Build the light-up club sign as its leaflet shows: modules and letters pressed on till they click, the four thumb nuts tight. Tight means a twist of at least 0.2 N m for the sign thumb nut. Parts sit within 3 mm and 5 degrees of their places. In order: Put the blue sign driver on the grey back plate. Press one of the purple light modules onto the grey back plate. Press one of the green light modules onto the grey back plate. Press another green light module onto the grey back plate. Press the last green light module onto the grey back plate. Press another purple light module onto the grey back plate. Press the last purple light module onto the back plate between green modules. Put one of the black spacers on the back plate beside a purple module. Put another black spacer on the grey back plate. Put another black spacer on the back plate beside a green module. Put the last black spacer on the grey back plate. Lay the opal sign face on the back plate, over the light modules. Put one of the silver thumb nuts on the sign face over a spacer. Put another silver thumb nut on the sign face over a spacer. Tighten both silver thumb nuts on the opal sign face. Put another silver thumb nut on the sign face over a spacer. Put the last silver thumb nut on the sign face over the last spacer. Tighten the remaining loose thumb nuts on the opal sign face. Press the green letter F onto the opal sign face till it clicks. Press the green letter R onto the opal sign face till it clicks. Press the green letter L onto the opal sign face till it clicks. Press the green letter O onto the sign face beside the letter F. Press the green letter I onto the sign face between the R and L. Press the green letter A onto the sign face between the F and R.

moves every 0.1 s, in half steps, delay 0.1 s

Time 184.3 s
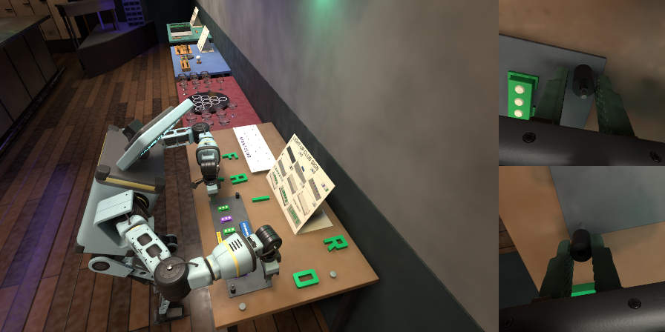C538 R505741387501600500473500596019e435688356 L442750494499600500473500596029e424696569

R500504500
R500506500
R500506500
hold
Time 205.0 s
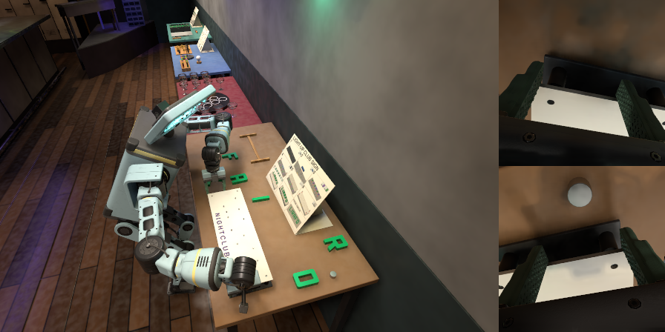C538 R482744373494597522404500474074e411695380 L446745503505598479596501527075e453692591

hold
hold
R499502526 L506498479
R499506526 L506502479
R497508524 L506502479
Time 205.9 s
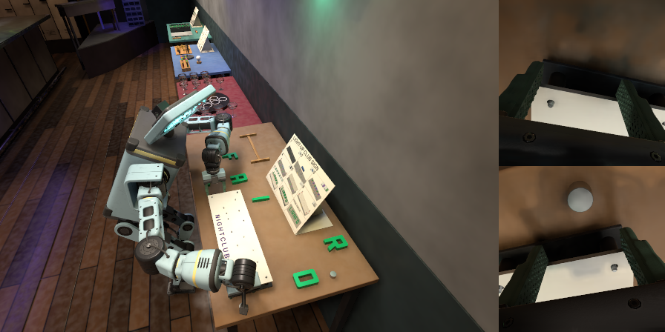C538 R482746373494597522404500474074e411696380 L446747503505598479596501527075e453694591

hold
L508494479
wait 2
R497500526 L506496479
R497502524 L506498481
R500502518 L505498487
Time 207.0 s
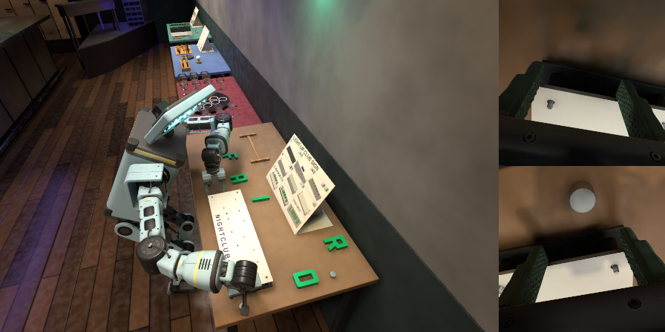C538 R483747373493597524404500472074e413696381 L446747504507597476596500527075e453694594

R502480488 L498480512
R502462492 L498462508
R501452494 L497450505e497464504
R502466498 L499466504e498474502
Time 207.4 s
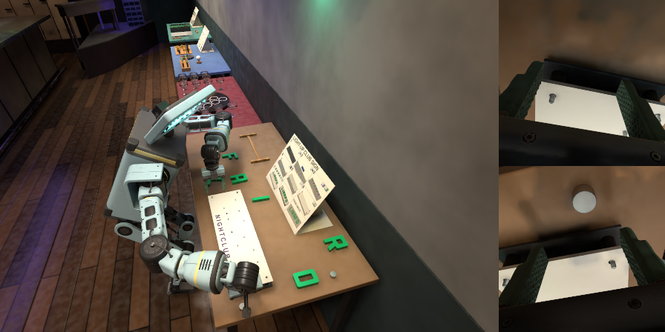C538 R483741371492596525404500471074e415695382 L445741505507597475596500527075e452690596

hold
R500500500
L500500498
R500500500500502500473 L500500502500500500472
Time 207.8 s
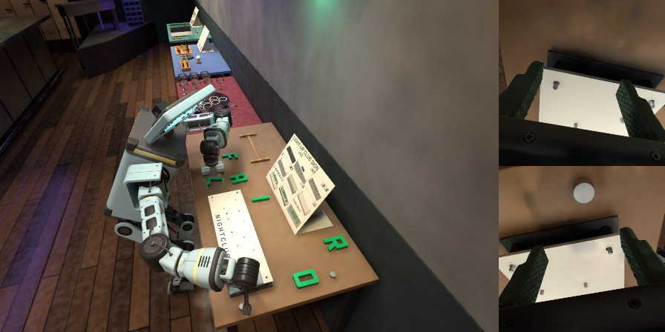C538 R483738371492596525404500471074e415695382 L445738506507597475596500527075e452689596

R500498500498504500500 L500500518502496500500
R502496500496504499500 L502502537502492500500
R502496500494508499500 L506504558504488501500
R502496502494510499500 L507506577506482501500
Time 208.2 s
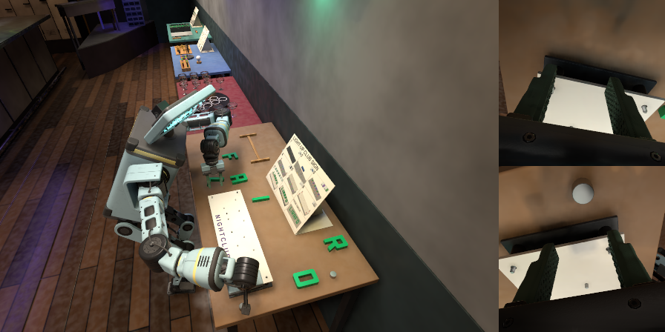C538 R483738371493597523404500474047e414695381 L446738511508597477595500531047e451689603

R503496505492512498500 L505504585507474504500
R503498507493514496500 L505504583507468504500
R502498509492514498500 L507504583509466504500e476490567
R504500511492514498500 L507504583509466506500e472490566
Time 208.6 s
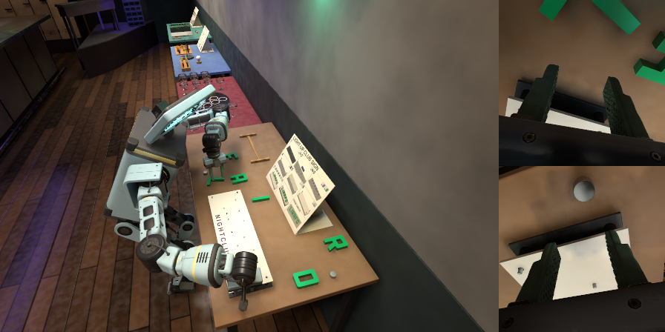C538 R484737372497598518401500483047e412695381 L447739529510598483587500550047e446688618

R505500513490514498500 L505504583509466506500e469492561
R503502515490514498500 L505504583509468506500
R503502515492514500500 L505506583507468508500
R503504513492514500500 L505508583507466508500
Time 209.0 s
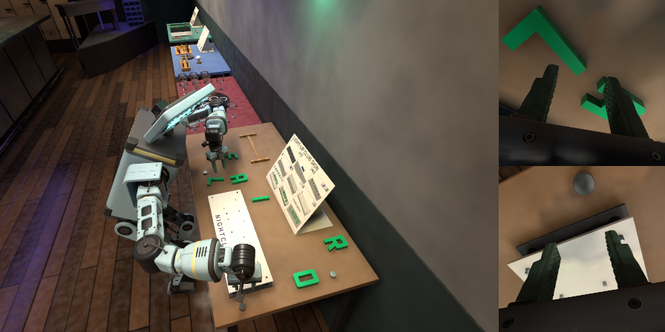C538 R485737375499599512400500494047e410694380 L449740548509599492572500570047e439688632

R505502515492514500500 L503506582507466508500
R505502515492514500500 L503506582507466508500
R505502515490514500500 L505506583506466509500
R503502513492512500500 L504508578506468509500e453500548
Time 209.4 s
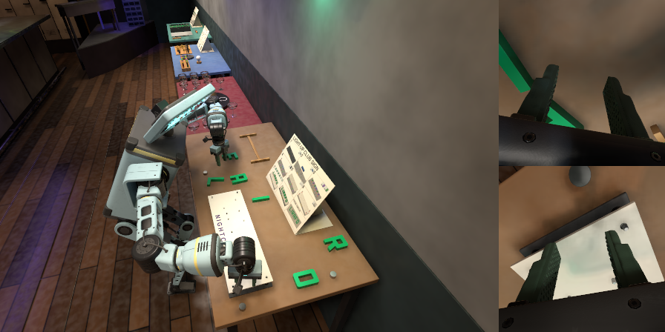C538 R486738378500600505400500505047e410694380 L450742566504600498551500586047e428689644

R502500511494510501500 L502508568505478507500e457498538
R501498506496508501500 L503506554502486502500
L502502529
hold
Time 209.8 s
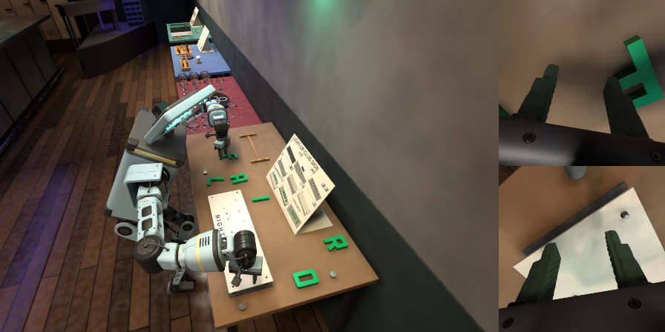C538 R486738380500600501401500512047e410695380 L450743580500600500537500593047e420690652

hold
hold
hold
B497496502
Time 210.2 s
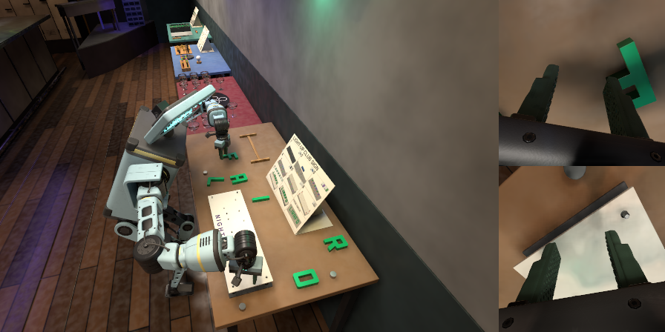C538 R486738380500600501401500512047e410695380 L450743580500600500537500593047e420690651

B491489506
R498502498 B484482511
L497498495502500500500 B479476514
B475471517
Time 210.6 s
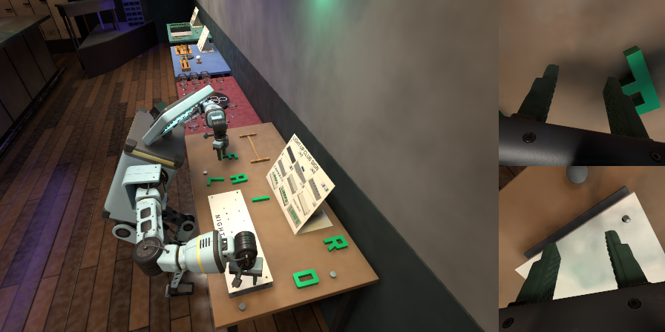C538 R486738377500600501400499510047e410695374 L445743576500600500535500594047e412690645

B473468519
B472467519
B472467519
B474470518
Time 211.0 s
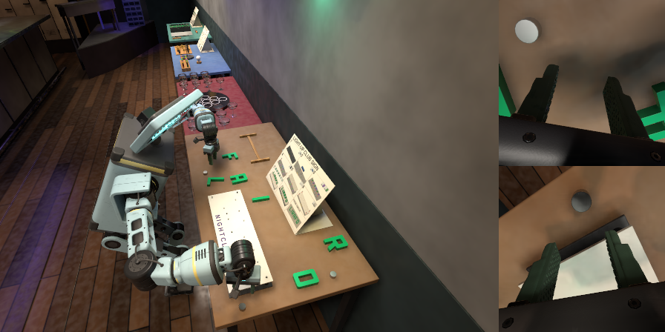C538 R484738369500600501400500504047e408695361 L432743565500600501529499596047e395690632

B477473516
B482478513
B487485509
B493493505
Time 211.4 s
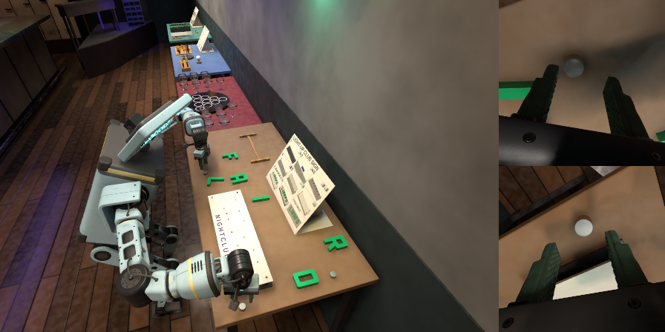C538 R483738362500600501400500499047e408695352 L422743555500600501525499597047e383690622

R501498504498500500500
hold
hold
hold
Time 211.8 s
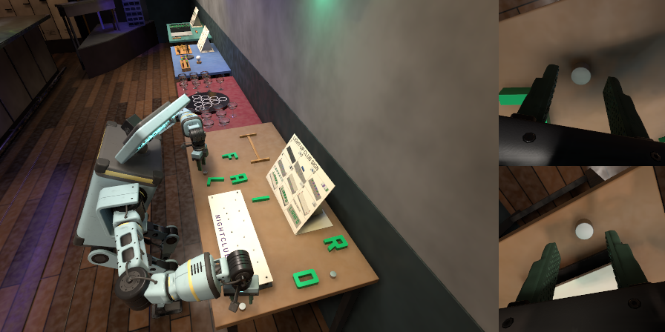C538 R483738362500600500400500499047e408695352 L421743555500600501525499597047e382690622

hold
hold
hold
R499514504 L515524499
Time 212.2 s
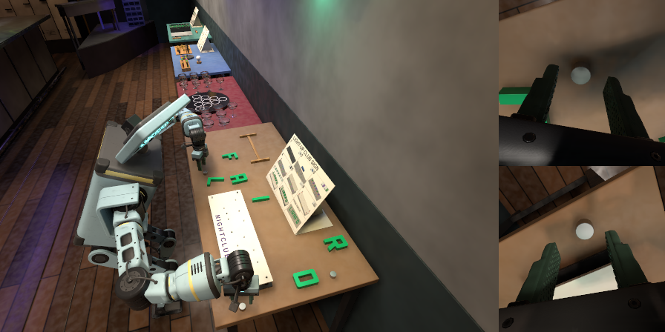C538 R483738362500600500400500499047e408695352 L421743555500600501525499597047e382690622

R501526506500502500500 L525546497
R501526504 L519548498
R502520502 L506536501
R498514502 L500526500
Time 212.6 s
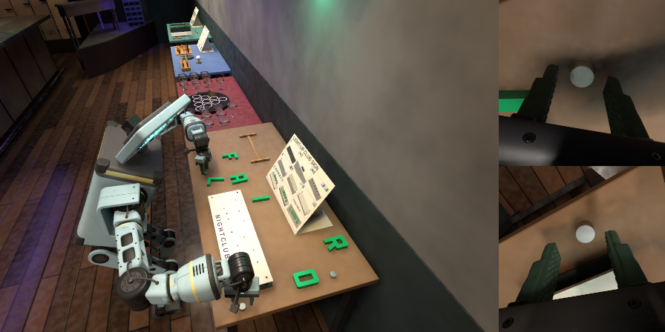C538 R483743363500600500400500500047e407695351 L425753554500600501525500597047e385694620

L498516500
R500502500 L500508500
hold
hold
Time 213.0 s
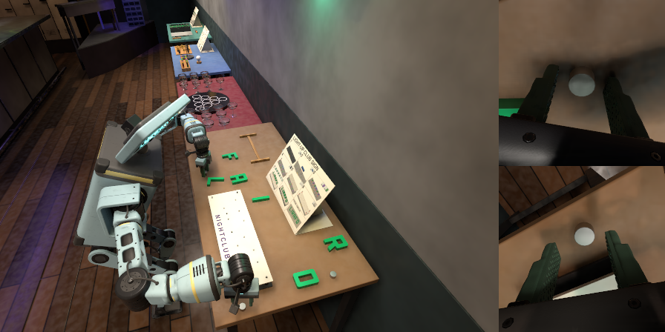C538 R483744363500600500400500500047e407695351 L425755554500600501525499597047e385696620

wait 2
R499520506 L500500500500500500460
R498540512 L500500500500500500460
R498544508 L500500500500500500460
R500534502
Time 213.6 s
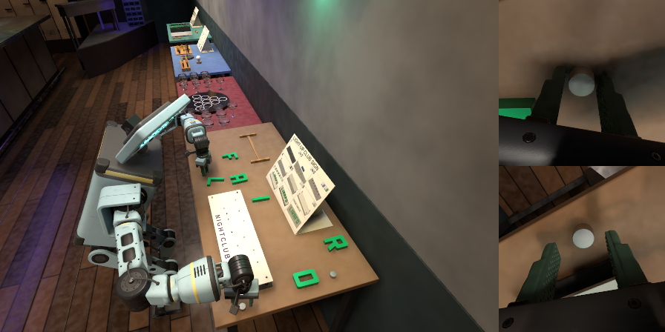C538 R482749364500600500400500500047e407696351 L425755554500600501525499597024e385696620

R500526500
R500516500
R500508500
hold
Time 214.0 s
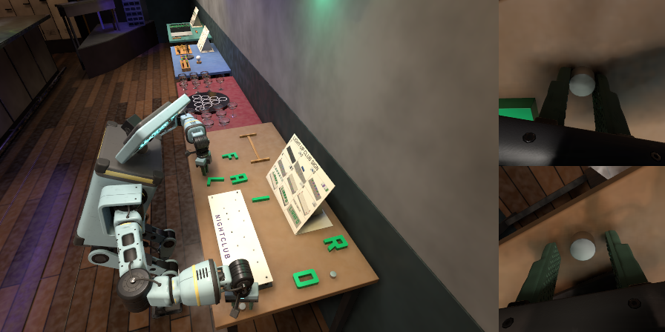C538 R483754364500600500400500500047e407696351 L425755554500600501525499597024e385696620

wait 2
R500500500500500500460
R500500500500500500460
R500500500500500500460
R500500500500500500469
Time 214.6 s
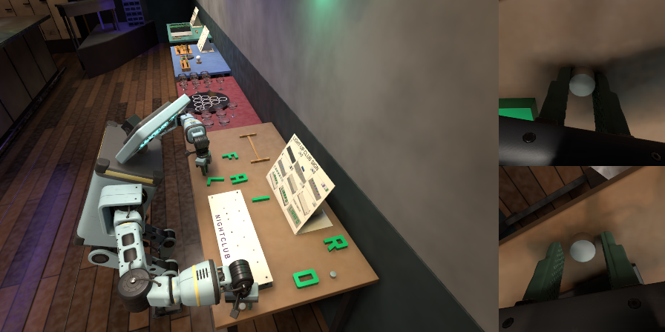C538 R483754364500600500400500500025e407696351 L425755554500600501525499597024e385696620

hold
hold
R500496500 L500492500
R500488500 L501476496
R500476500 L504460482500498500500
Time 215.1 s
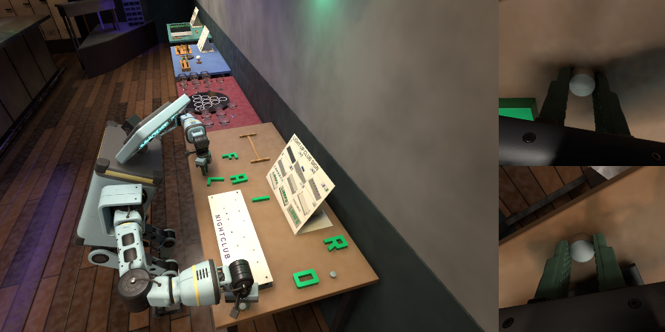C538 R482753364500600500400500500024e407696351 L425752554500600500525500597024e385695620

R500466500 L512450462e536466473
R500458500 L518446442500496500500
R502454500 L521450427500494500500
R499454504 L525456419500492500500
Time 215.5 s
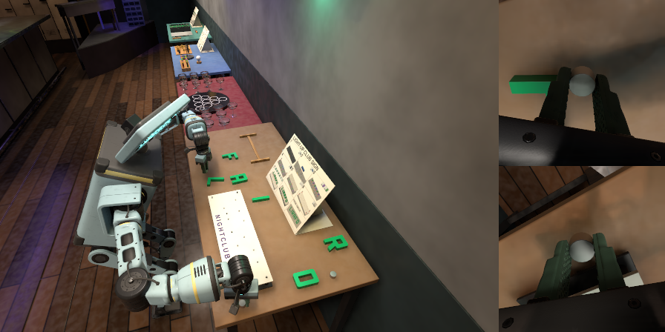C538 R482746364500600500400500500024e407695351 L427743545500600501522499598024e395688612

R496454507500502500500 L526458415500492500500
R491458514500504500500 L524462415500494500500
R485464525500504500500 L526466414500494500500e554472425
R481468531500506500500e496496499 L527470412500492500500e549472420
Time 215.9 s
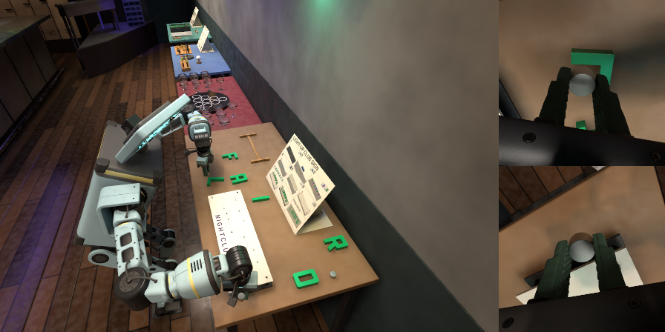C538 R480735368500600500400500502024e407694351 L434733523499600501516499599024e409682596

R481470535e498500500 L527472412500492500500e544476417
R478474536502504502500 L527478410500492500500e537482418
R478476536500506502500 L527482408498492498500e532482415
R481488531500506500500 L523496417498494498500e526494424
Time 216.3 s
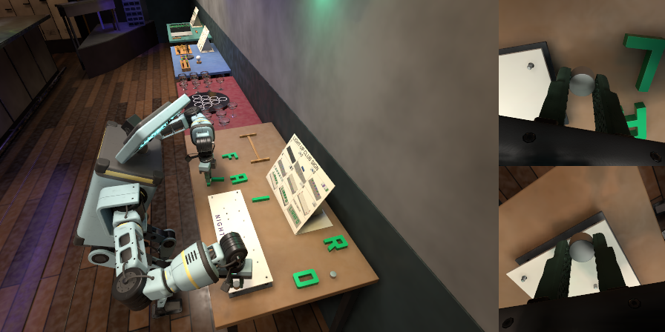C538 R476730375500600500400500505024e406694351 L439728506499600501510499599024e417677577

R485506521 L519512437500496498500
R491516512502502500500 L512522460
R499516504 L506524483
R500510500 L502520498
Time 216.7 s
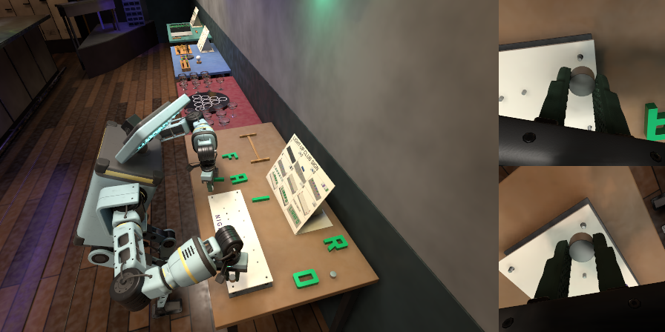C538 R474731379500600500400500508024e405694350 L442731494500600502508498600024e420679567

R500504500 L500514502
R500502500
hold
hold
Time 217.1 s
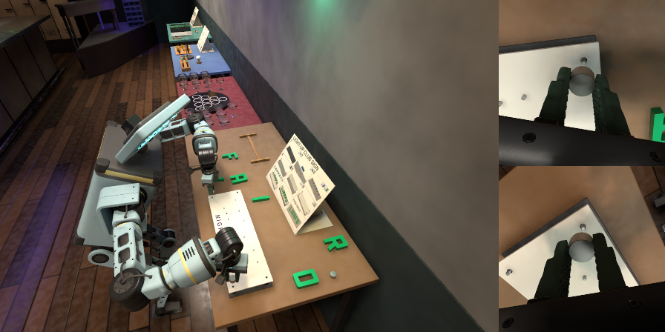C538 R474732379500600500400500508024e405694350 L442733494500600501508499600024e421680567

hold
hold
hold
L500500502
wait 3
R500526502 L498526502
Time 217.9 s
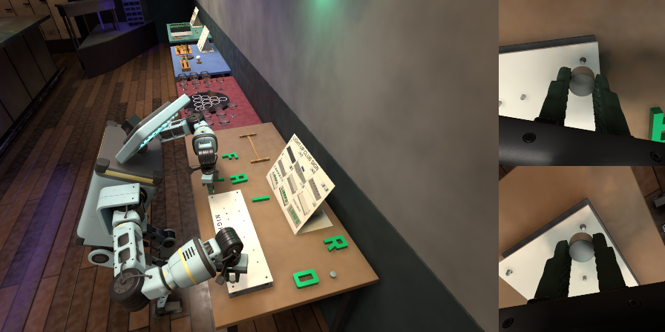C538 R474732379500600500400500508024e405694350 L442733494500600501508499600024e421680568

R498550502 L495548503
R498538502 L496540501
R498512500 L500518500
R500504500 L500510500
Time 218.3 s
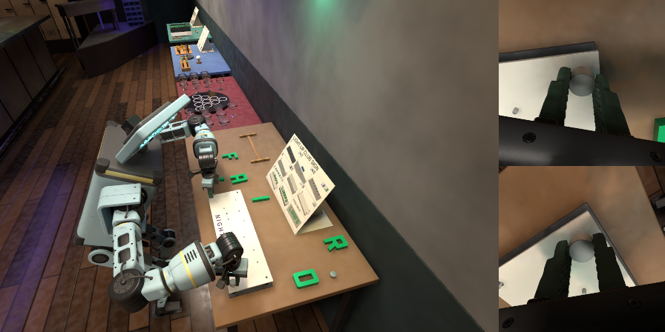C538 R474739379500600500400500508024e403694350 L442741494500600501508499600024e421685568

R500508500 L500510500
R500510500 L500510500
R500510500 L500510500
R500512500 L500512500
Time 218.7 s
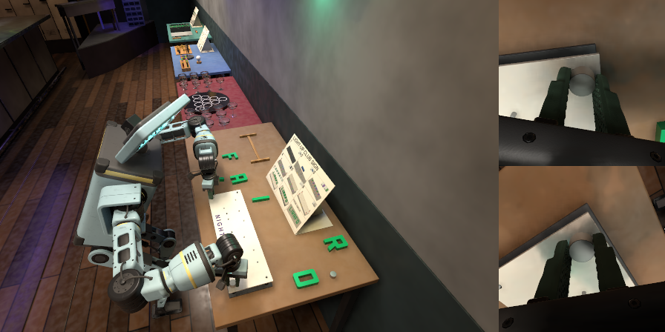C538 R474741379500600500400500508024e403694350 L441742494500600501508499600024e421685568

R500510500 L500510502500498502500
hold
L498502502
hold
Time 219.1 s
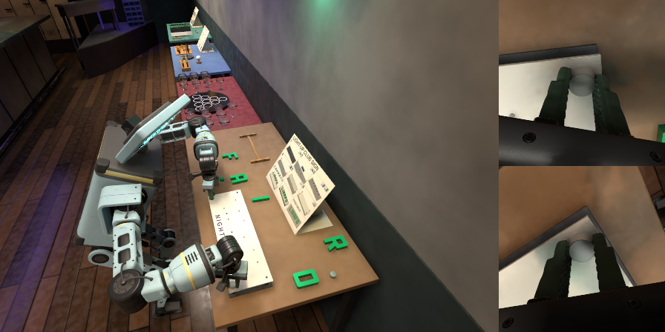C538 R473742379499600500400499508024e403694350 L442743494500600501507499600024e421686569

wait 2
R502500500498542500500 L498502502500542500500e500498498
R502502500498584500500 L498502502500584502500
R502502500498596498500 L498502502500598502500
R502502500498598498500 L498502502500598502500e500504502
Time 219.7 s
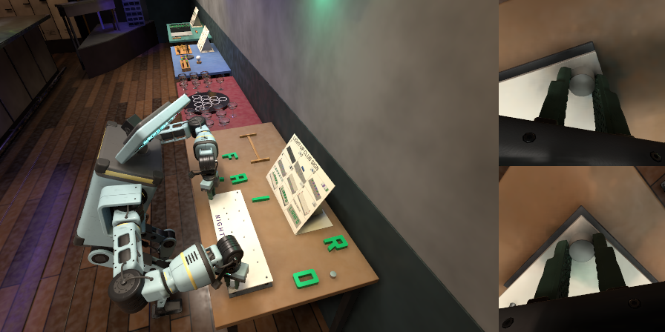C538 R473742379499600500411499546024e403695350 L442743494500600501545499589024e421687569

R502502500498600500500 L498502502500598502500
R502502500498600500500 L498502502500600502500
R502502500498598498500 L498502502502600502500
R502502500498598498500 L498502502502600502500
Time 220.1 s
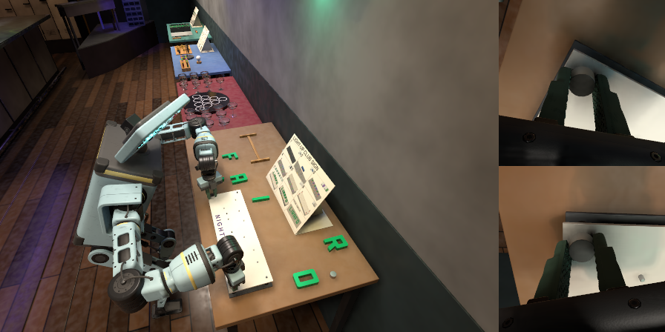C538 R473742379499600500466499594024e403694350 L442743494501600501594499535024e421688569

R502502500498598500500 L498502502500600502500e500502502
R502502500498600500500 L498502502500600502500
R502502500498600500500 L498502502502598502500
R502502500498600500500 L500502502502600502500
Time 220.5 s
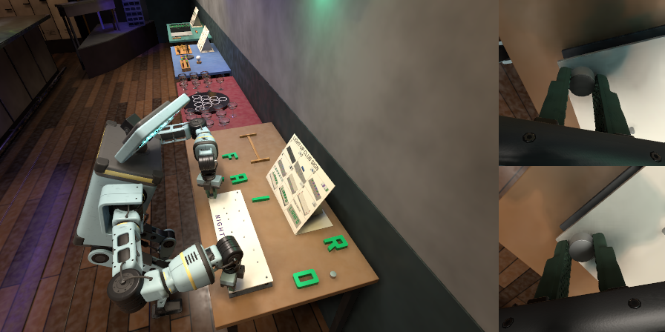C538 R473742379500600501547499588024e403694350 L442743494501600501589500454024e421690569

R502502500498598500500 L500502502501600504500
R502502500498598502500 L500502502502598502500e500500502
R502502500498598502500 L500502502500598502500
R502502500498598500500 L500502502502598502500
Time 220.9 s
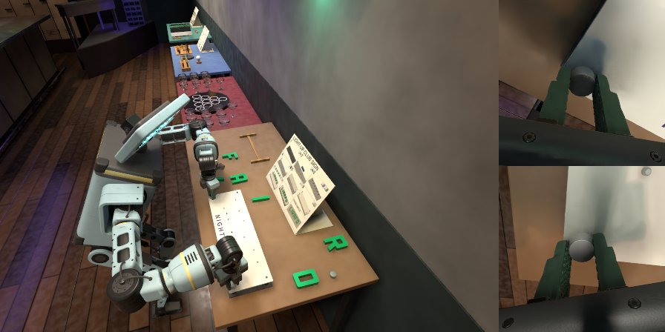C538 R473743379500600501594500533024e403694350 L442743494500600501533500406024e421691569

R502502500498600500500 L500502502502598502500
R502502500498592500500 L500502502500590502500
R502502500498558500500 L500502502500556500500
L500502500500520500500e500492502
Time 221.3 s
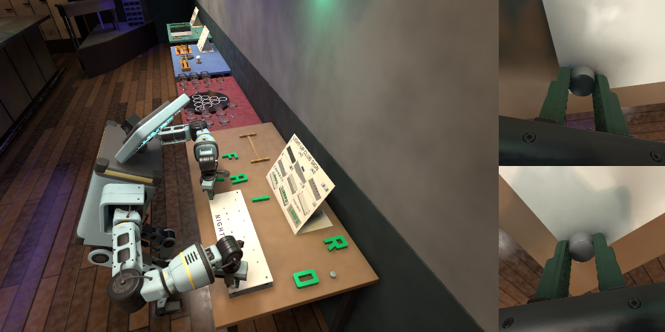C538 R474743379500600500597500475024e403694350 L442743494500600501476501403024e422692569

R502502500500504500500
hold
R502502500500500500514 L500502500500500500514
R502502500500500500508 L500502500500500500508
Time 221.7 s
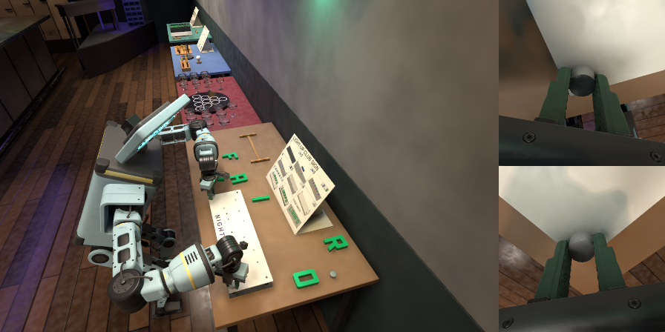C538 R474743379500600500596500471034e403694350 L441743494500600501472501404031e422691569

hold
R498500500
R498500500500492500500 L500500500500492500500
R500500500500454500500 L500500500500456500500
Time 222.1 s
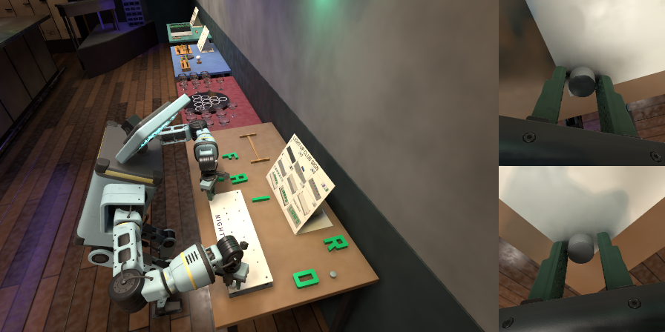C538 R474743379500600500596500473032e403694350 L441743494500600501474501403032e422691569

R500500500500414500500 L500500500500420500500
R500500500502396500500 L500500500500404500500e500494498
R500500500502394502500 L500500500502400500500
R500500500500394500500 L500498500502398500500
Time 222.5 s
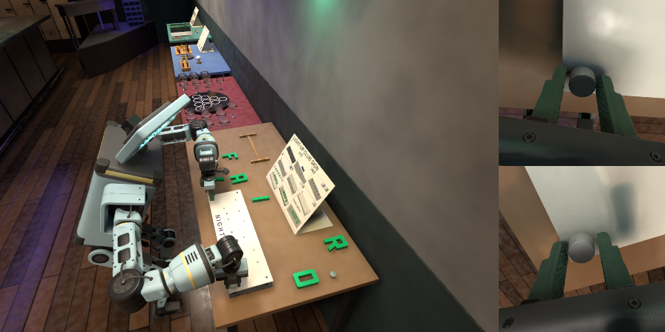C538 R474743379499600500590500543032e403694350 L441743494500600501540501408032e422691569

R500500500500392500500 L500498500500398498500e500494498
R500500500500392500500 L500500500500400498500
R500500500502392500500 L500500502500400500500e498488502
R500500500502392500500e500496500 L500500500500400500500
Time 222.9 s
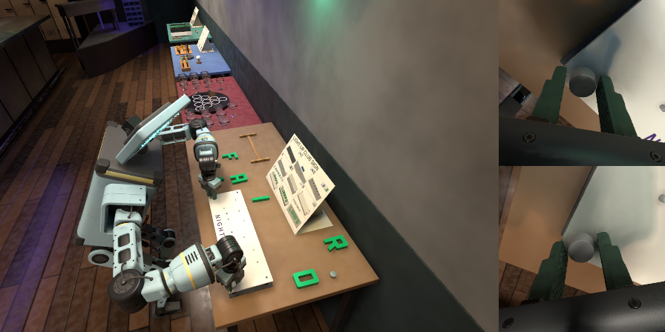C538 R474743379500600500530500595032e403694350 L441743494500600501592501462032e421689569

R500500500500394500500 L500500500500400498500
R500502500500394502500 L500502500502400500500e500496498
R500498500500394500500 L502498500500400500500
R500500500502392500500 L500502500500400500500
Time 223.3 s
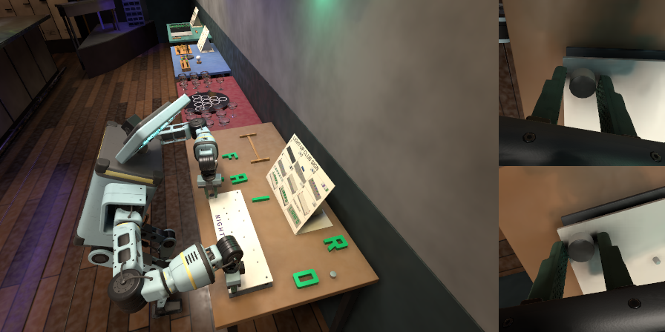C538 R474743379500600500461500592032e403694350 L442743494500600501596500527032e421688569

R500500500502392500500 L500500500500400500500e500492498
R500500500500394500500 L500498500502400498500
R500500500500394500500 L500498500502398498500
R500498500500394500500 L500498500500400498500e498488500
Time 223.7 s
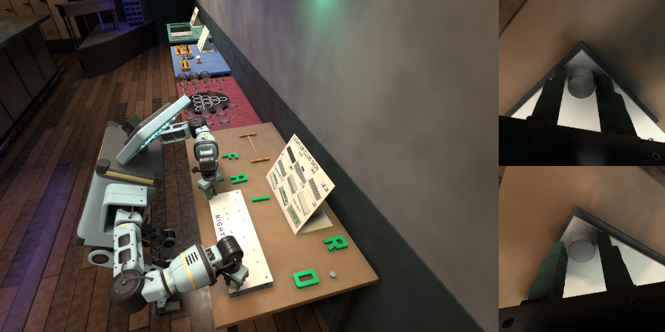C538 R474743379500600500406500534032e403695350 L442743494500600502551499586032e421686568

R500500500500392500500 L500502500500400500500
R500502500502392500500 L500502500500400500500
R500502500502392500500 L498502500500400500500e498488500
R500500500500392500500e500500500 L500498500500400498500
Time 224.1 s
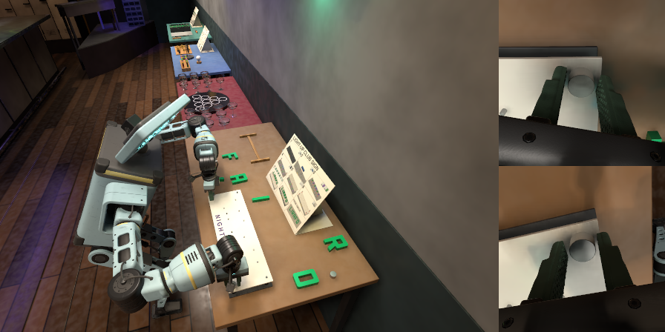C538 R474743379500600500416500446032e403694350 L441743494499600501468498595032e421684568

R500500500500394500500 L500500500500398498500
R500500500502394500500 L498502500500398500500e500490500
R500498500502392500500 L502496500500400498500
R500500500500392500500 L500500500500400498500
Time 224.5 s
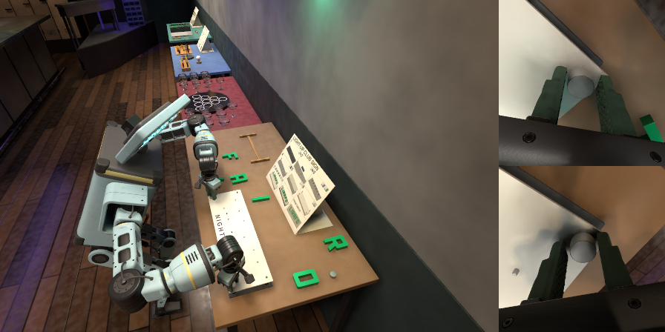C538 R474743379500600500481500402032e403694350 L442743494500600501411499546032e421681568

R500500500500400500500 L500502500500406500500e498490502
R500500500500438500500 L500500500500442500500
hold
L500500500500498500500
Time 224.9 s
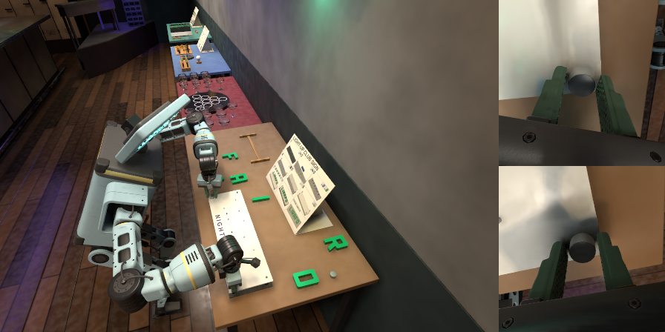C538 R474743379500600500529500404032e403694350 L441743494500600501400500502032e420680568

L500500500
R500500500500500500482 L500500500500500500482
hold
hold
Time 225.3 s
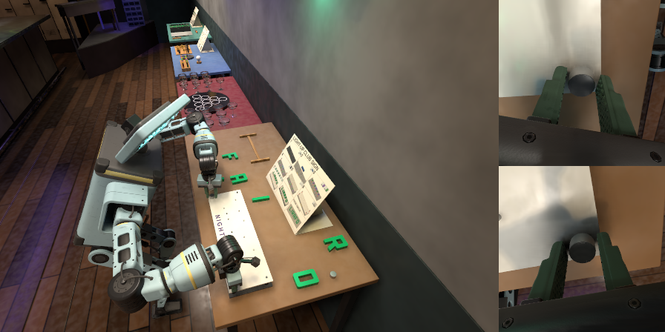C538 R474743379500600500529500404025e403694350 L442743494500600501400500502024e420680568

hold
R500500500500508500500 L498500500500508500500
R500500500500544500500 L498500500500544500500
R500500500500582500500 L498500500500582502500
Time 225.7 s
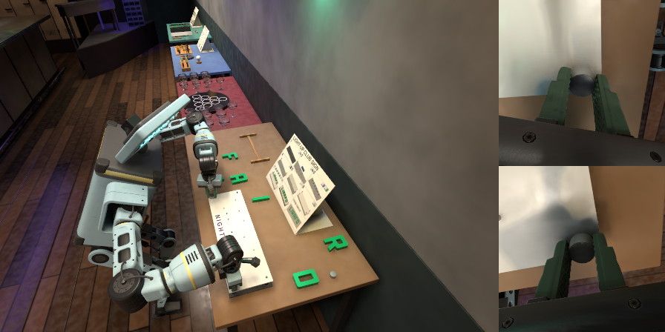C538 R474743379500600500523500403024e403694350 L442743494500600501400500509023e421681568

R500500500500600500500 L498500500500600502500e502512502
R500500502498602500500 L498500500500604502500
R500500502498604500500 L498500500500606502500
R500500502498604500500 L498500500500606502500e502512500
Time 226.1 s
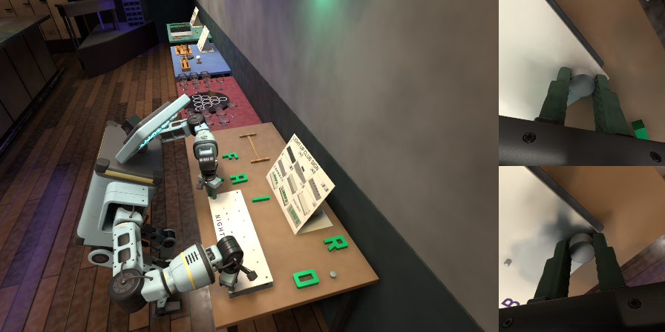C538 R474743379500600500450500413024e403694350 L442743494501600501433499574023e421684568

R500500502498604500500 L498500500500604502500
R500500502498604500500 L498500500499604504500e500506502
R500500502500602500500e500494500 L498500502499604504500
R500500502500602500500 L498500502500604502500
